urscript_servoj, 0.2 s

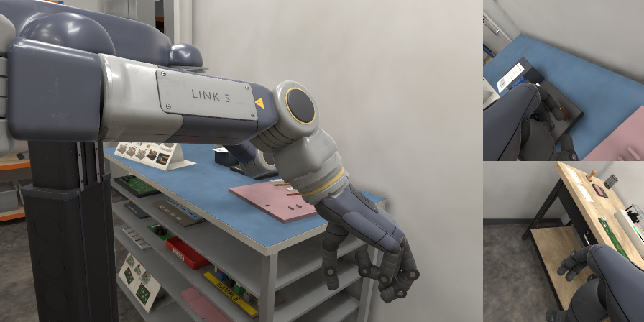R joints 65 97 -94 113 64 -60 58, 493 -240 175, 1 0 -100, 100 0 1, 49, tips 15 14 125, 24 79 126, 6 78 125, -10 40 66, -21 40 60. L joints 36 52 36 68 -56 -80 50, 319 720 104, 7 10 -99, 52 -85 -5, 12, tips 18 -28 106, 18 -66 108, 6 -44 74, -10 -40 66, -21 -39 59. Torso joints 619. Base. Camera 411 -642 428, -19 95 -25, 98 20 4
servoj([1.1304, 1.6987, -1.6455, 1.9694, 1.1137, -1.0487, 1.0074]) # right
rq_move(125) # right
set_thumb([0.015, 0.014, 0.125]) # right
set_index([0.024, 0.079, 0.126]) # right
set_middle([0.006, 0.078, 0.125]) # right
set_ring([-0.010, 0.040, 0.066]) # right
set_little([-0.021, 0.040, 0.060]) # right
servoj([0.6229, 0.9015, 0.6299, 1.1848, -0.9716, -1.3929, 0.8692]) # left
rq_move(224) # left
set_thumb([0.018, -0.028, 0.106]) # left
set_index([0.018, -0.066, 0.108]) # left
set_middle([0.006, -0.044, 0.074]) # left
set_ring([-0.010, -0.040, 0.066]) # left
set_little([-0.021, -0.039, 0.059]) # left
set_torso([0.619])
set_base([0.000, 0.000, 0.0000])

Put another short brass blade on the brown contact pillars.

rq_move(124) # right
set_thumb([0.015, 0.014, 0.124]) # right
set_little([-0.022, 0.040, 0.059]) # right
servoj([0.5840, 0.9574, 0.6256, 1.0461, -1.1195, -1.5053, 1.2369]) # left
set_middle([0.006, -0.043, 0.074]) # left
set_base([0.000, 0.000, -0.0004])
